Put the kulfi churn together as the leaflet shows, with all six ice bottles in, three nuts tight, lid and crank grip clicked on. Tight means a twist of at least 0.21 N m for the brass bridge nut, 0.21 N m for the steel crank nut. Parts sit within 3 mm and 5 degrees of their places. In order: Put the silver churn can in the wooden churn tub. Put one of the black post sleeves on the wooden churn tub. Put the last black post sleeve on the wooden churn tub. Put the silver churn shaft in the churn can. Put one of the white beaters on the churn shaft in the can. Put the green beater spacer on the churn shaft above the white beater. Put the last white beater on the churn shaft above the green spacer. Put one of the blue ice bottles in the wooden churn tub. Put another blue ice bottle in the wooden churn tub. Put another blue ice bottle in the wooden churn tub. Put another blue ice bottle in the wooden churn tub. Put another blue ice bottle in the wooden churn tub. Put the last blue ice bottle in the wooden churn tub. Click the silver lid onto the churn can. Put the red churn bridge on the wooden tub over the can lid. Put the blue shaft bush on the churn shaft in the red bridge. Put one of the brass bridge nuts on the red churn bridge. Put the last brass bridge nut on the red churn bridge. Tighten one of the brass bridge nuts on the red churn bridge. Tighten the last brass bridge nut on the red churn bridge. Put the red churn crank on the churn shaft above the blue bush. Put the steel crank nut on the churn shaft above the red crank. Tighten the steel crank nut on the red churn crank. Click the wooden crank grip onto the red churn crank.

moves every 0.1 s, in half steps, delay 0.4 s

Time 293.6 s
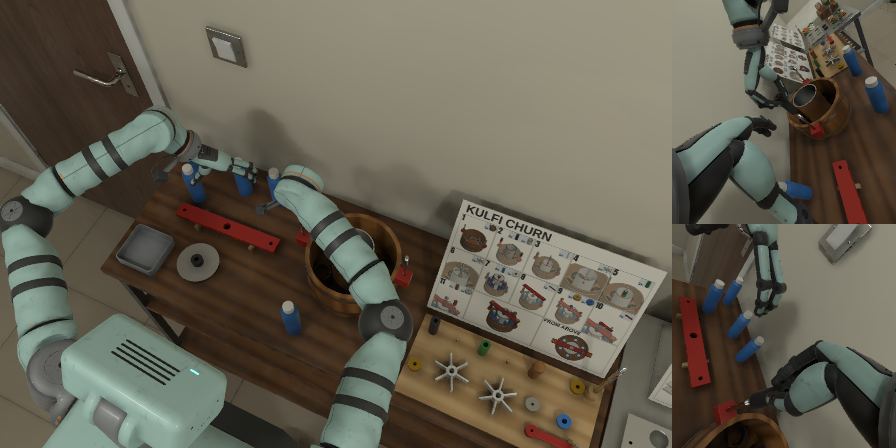C560 R467769424499600499486500599010t513526605i518545605m503553605e510737339 L428766431500600503400500494081t513526594i518395594m504395595e348728387

R499508498
R499508498
R501508496
R501496496
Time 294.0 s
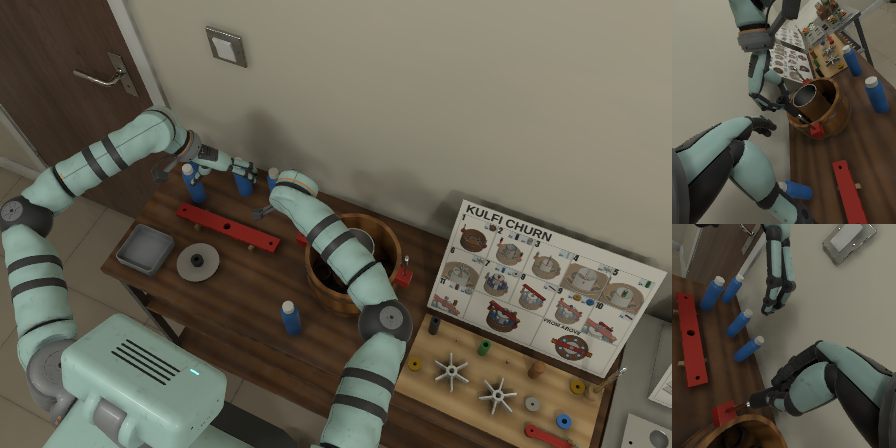C560 R466772424503600503486498599010t513526605i518545605m503553605e510738339 L428766431500600503400500494081t513526594i518395594m504395595e348728387

hold
hold
hold
hold
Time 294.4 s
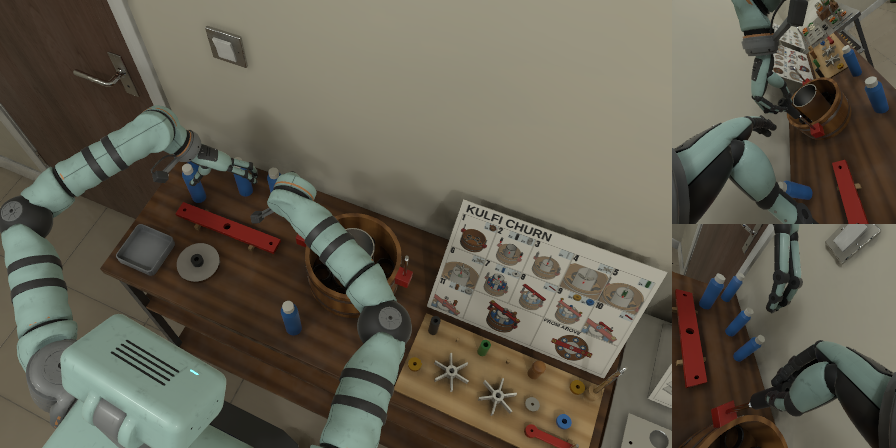C560 R466773424504600503486497599010t513526605i518545605m503553605e510739339 L428766431500600503400500494081t513526594i518395594m504395595e348728387

hold
R501492496
R501486496
R501488496501500498500
